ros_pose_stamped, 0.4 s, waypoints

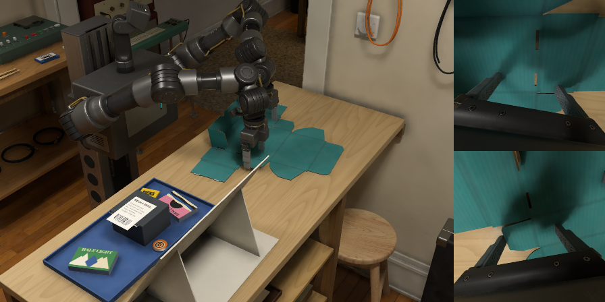R 609 -11 873, 0 5 -100, -13 99 5, 101. L 526 186 865, 6 -1 -100, 9 100 0, 110. Base. Camera 1381 -1245 1879, -48 67 -56, 82 57 -1
right_pose: {position: {x: 0.6094, y: -0.0108, z: 0.8731}, orientation: {x: 0.066, y: -0.998, z: -0.023, w: 0.001}}
right_gripper: {position: 0.1007}
left_pose: {position: {x: 0.5265, y: 0.1856, z: 0.8652}, orientation: {x: 0.046, y: 0.999, z: -0.001, w: 0.028}}
left_gripper: {position: 0.1100}
base: {forward: 0.0000, left: 0.0000, turn_left: 0.000}

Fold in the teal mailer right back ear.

right_pose: {position: {x: 0.6086, y: -0.0029, z: 0.8898}, orientation: {x: 0.069, y: -0.997, z: -0.027, w: 0.001}}
right_gripper: {position: 0.0999}
left_pose: {position: {x: 0.5267, y: 0.1855, z: 0.8580}, orientation: {x: 0.054, y: 0.998, z: -0.001, w: 0.027}}
base: {forward: 0.0001, left: 0.0000, turn_left: 0.000}
